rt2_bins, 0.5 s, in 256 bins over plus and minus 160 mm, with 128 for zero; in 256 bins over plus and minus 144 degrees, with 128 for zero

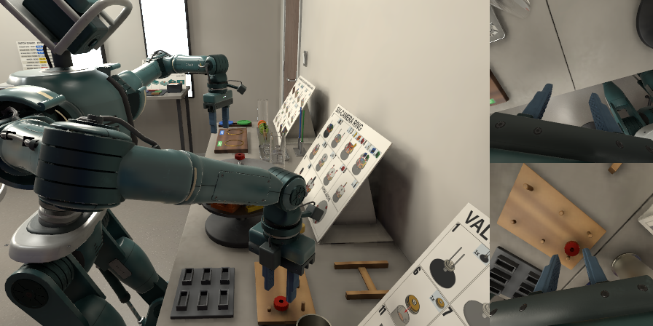R 488 -290 55, 0 0 -100, 76 -65 0, 38. L 349 330 197, 0 0 -100, -51 -86 0, 62. Base. Camera 424 -774 505, 1 93 -37, 100 -2 -2

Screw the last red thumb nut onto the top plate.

0 129 128 127 128 128 128 166 128 128 128 128 128 128 111 128 128 128
